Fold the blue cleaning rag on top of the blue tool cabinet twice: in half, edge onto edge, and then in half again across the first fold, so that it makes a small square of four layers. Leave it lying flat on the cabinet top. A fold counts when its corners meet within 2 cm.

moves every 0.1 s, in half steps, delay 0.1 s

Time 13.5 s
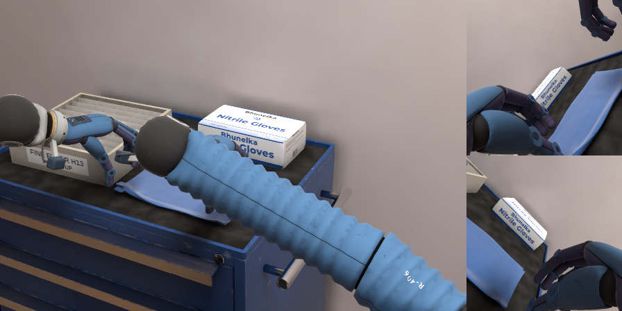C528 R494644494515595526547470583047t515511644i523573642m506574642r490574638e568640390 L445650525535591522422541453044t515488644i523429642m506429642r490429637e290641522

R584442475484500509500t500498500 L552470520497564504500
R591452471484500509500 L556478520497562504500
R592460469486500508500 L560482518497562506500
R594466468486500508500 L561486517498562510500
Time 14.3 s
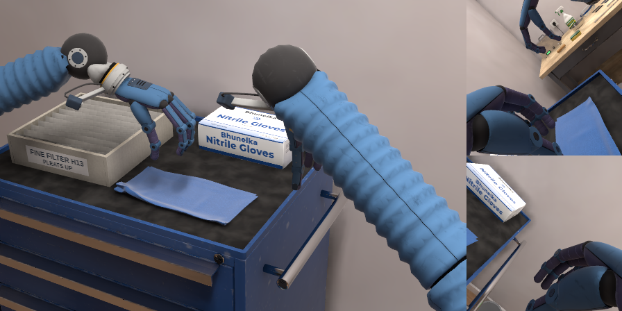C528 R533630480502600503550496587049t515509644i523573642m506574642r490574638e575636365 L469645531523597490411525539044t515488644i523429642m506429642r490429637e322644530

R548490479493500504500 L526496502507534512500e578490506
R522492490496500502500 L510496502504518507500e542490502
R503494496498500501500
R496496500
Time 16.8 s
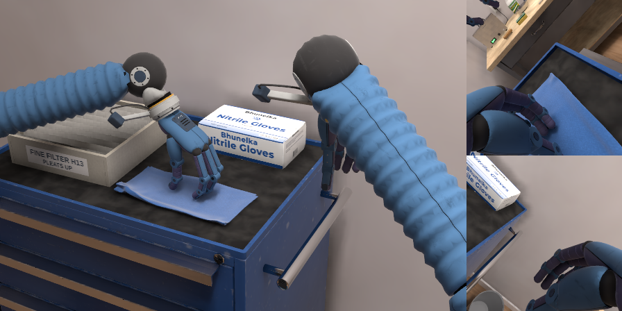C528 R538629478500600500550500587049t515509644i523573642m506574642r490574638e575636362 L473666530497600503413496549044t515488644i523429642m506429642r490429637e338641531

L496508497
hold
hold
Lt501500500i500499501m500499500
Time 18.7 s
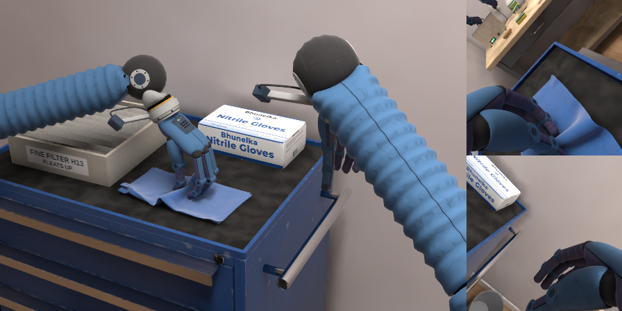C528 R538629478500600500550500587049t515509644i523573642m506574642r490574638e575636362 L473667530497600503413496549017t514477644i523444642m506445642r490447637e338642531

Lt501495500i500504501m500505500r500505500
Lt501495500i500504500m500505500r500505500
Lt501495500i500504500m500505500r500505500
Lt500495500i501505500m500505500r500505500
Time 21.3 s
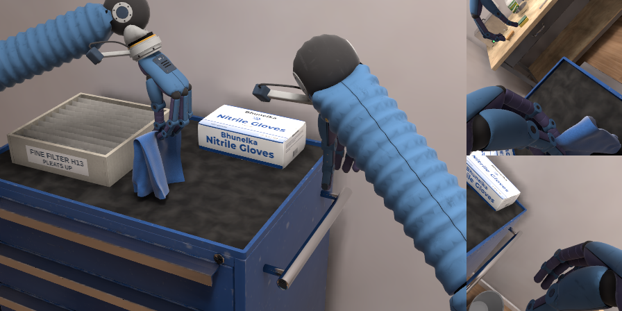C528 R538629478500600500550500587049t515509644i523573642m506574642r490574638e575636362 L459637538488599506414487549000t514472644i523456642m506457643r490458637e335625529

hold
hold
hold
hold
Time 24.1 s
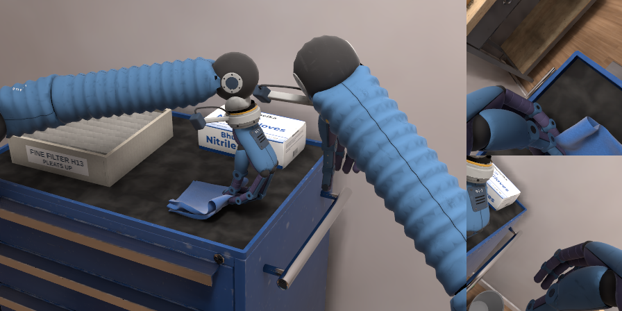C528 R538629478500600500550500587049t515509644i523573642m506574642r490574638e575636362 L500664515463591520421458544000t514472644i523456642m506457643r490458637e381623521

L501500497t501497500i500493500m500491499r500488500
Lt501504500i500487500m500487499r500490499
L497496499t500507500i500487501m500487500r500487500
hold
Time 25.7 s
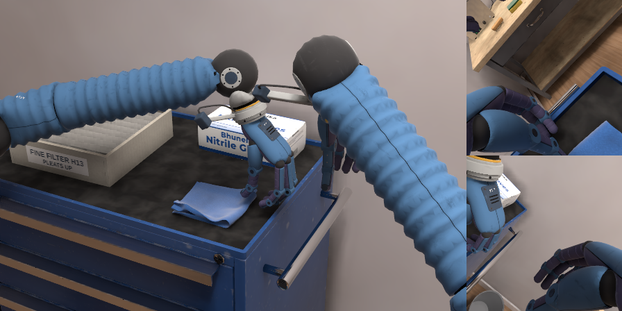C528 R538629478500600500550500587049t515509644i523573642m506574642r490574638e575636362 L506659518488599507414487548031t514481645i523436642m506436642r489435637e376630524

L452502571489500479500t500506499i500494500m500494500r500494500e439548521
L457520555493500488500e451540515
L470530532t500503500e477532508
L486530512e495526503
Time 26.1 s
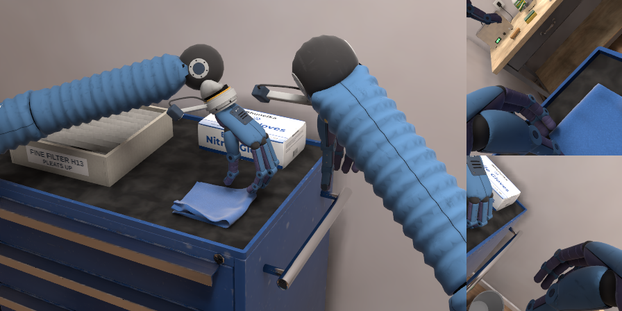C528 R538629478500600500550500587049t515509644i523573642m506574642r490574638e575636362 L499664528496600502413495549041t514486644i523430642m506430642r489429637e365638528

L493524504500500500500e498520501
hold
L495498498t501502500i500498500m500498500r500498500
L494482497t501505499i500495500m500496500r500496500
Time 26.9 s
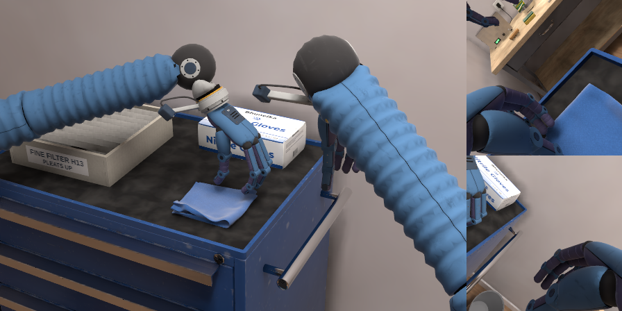C528 R538629478500600500550500587049t515509644i523573642m506574642r490574638e575636362 L495659524496600503413495549052t515492644i523425642m506425642r489425638e360637529

L443486440t500502500i500499500m500499500r500498500e449500507
L447500444t500504499i500496500m500496500r500496500e460506506
L456512456t500502500i500498500m500498500r500498500
L471526470t500505499i500495500m500495500r500495500
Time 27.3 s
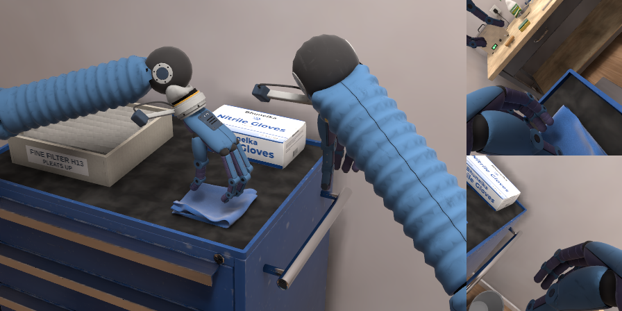C528 R538629478500600500550500587049t515509644i523573642m506574642r490574638e575636362 L485659513496600503413495549059t515495643i523422642m506421642r489421637e350637530

L483530484t500507499i500493500m500493500r500493500
L490528494t500508498i500491500m500492500r500492500
L494522497i500494500
L496512497r500497500
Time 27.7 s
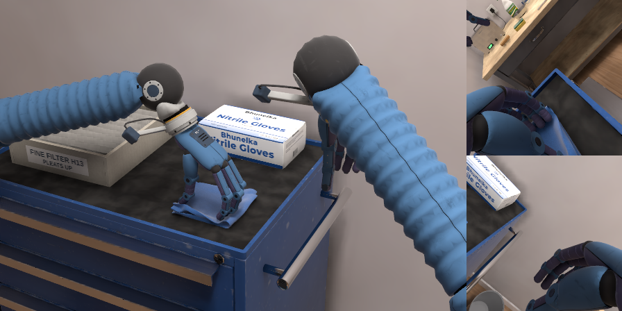C528 R538629479500600500550500587049t515509644i523573642m506574642r490574638e575636362 L482666511496600502413495549075t515503642i523413642m506413642r489412637e347641530

L497504499
L497500499
hold
hold
L500476500501500502500m499499501
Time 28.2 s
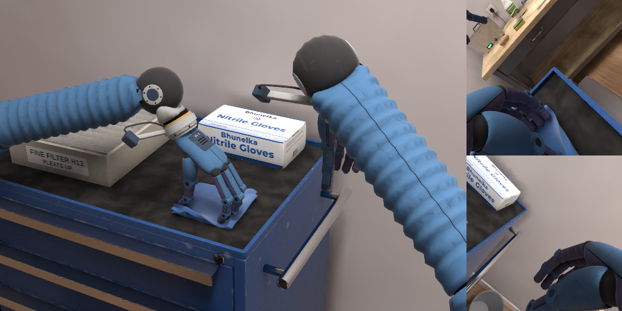C528 R538629478500600500550500587049t515509644i523573642m506574642r490574638e575636362 L482666511496600502413496549076t515503642i523413642m506413642r489411638e347641530

L501452502503500505500e523468497
L506426508505500509500e533446494
L512414514505500509500e543442491
L516412521505500509500m501500499e552442488
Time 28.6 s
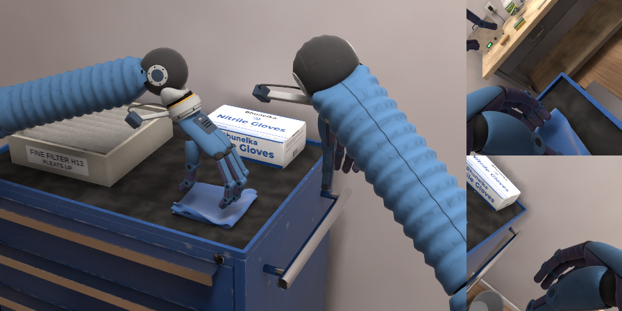C528 R538629478500600500550500587049t515509644i523573642m506574642r490574638e575636362 L484651513490599505413489549076t515503642i523412642m505412643r489411637e352632529

L521414527505500509500
L525418534506500511500
L530424539507500510500
L528434535506500506500
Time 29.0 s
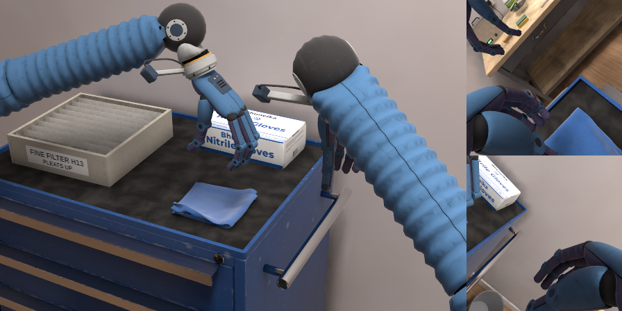C528 R538629479500600500550500587049t515509644i523573642m506574642r490574638e575636362 L490635521483598508414481548076t515503642i523412642m506412642r489411637e364620526

L520450528505500504500
L509472516e530478488
L501488506
hold
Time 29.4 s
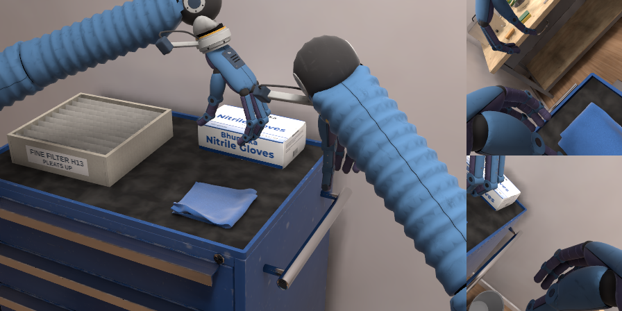C528 R538629478500600500550500587049t515509644i523573642m506574642r490574638e575636362 L493630524482598510415479548076t515503642i523412642m506412642r489411637e369615523

hold
hold
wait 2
L499496498
hold
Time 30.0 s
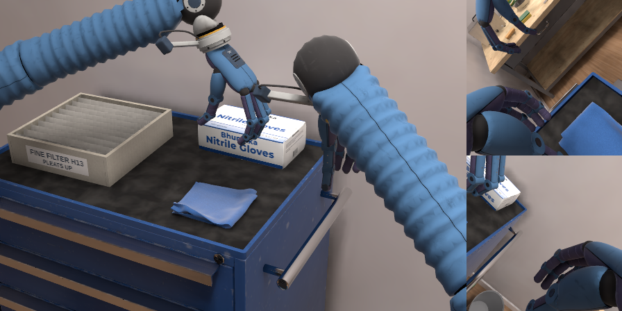C528 R538629478500600500550500587049t515509644i523573642m506574642r490574638e575636362 L493630524482598510415480548076t515503642i523412642m506412642r489411637e369615523

hold
hold
hold
hold
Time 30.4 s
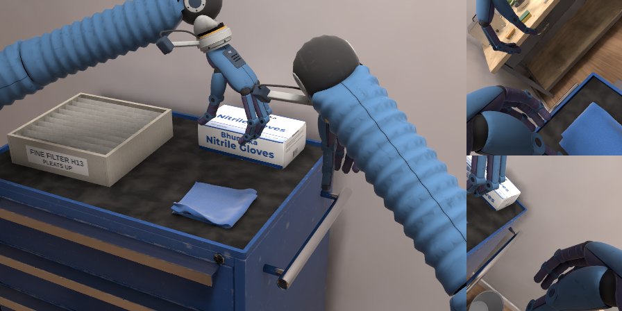C528 R538629479500600500550500587049t515509644i523573642m506574642r490574638e575636362 L493630524482598510415480548076t515503642i523412642m506412642r489411637e369615523

hold
hold
hold
hold
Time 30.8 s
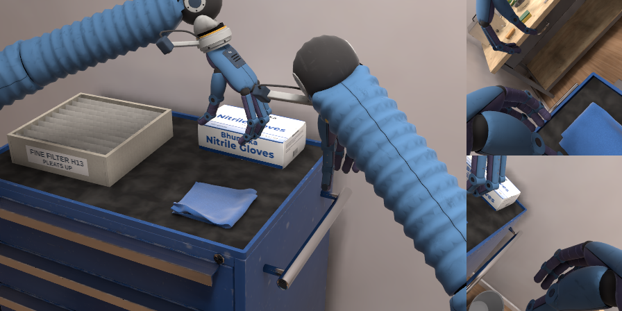C528 R538629479500600500550500587049t515509644i523573642m506574642r490574638e575636362 L493630524482598510415480548076t515503642i523412642m506412642r489411637e369615523

done
